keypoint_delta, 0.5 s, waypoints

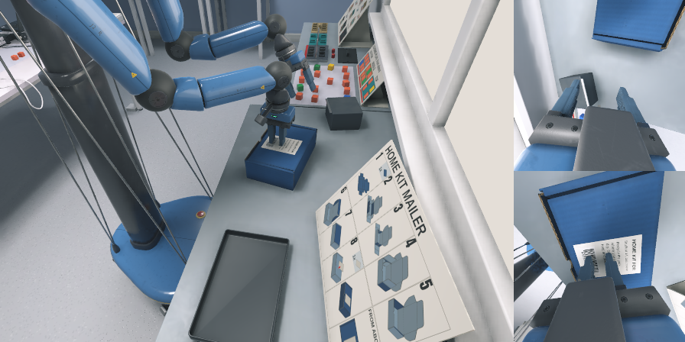R 39 590 795, -1 100 6, 91 3 -42, 24. L 135 517 978, 41 87 -28, -79 49 36, 70. Base. Camera 675, -3 67 74, 100 4 0

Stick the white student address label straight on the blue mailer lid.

R500504499496500503504501500 L508497505497501501498504501 B500500500
